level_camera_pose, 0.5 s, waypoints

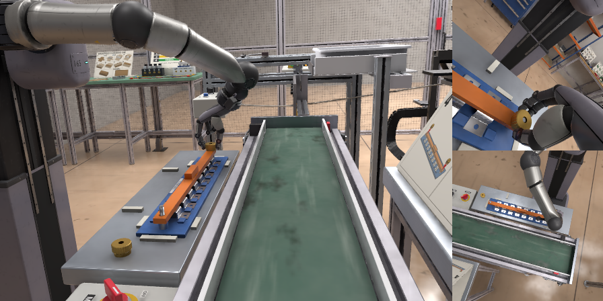R -55 252 987, -1 100 -1, -91 0 41, 21, tips 8 22 104, 21 55 105, 5 56 105, -8 36 47. Base. Camera 1138, -1 26 96, 100 5 0
R486563497499600499409500541021t500500500i500500500m500500500r500500500 B500500500

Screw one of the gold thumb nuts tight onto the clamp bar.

R487563497500600500415500552006t510527489i497486495m500484493
